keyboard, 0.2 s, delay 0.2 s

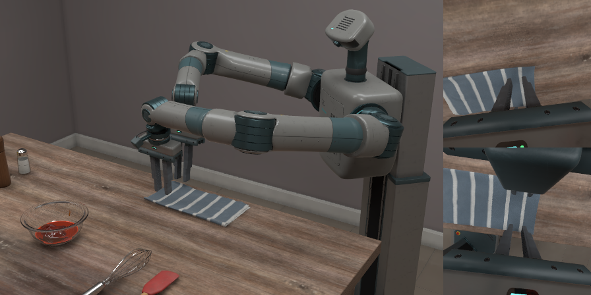R -127 842 1764, -6 99 -9, -84 0 54, 23. L -180 842 1678, 2 99 11, -84 -4 53, 27. Camera 888, 0 39 92, 100 0 0

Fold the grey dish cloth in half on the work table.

R> d37 s29 k1 z6 L> d39 s26 z3
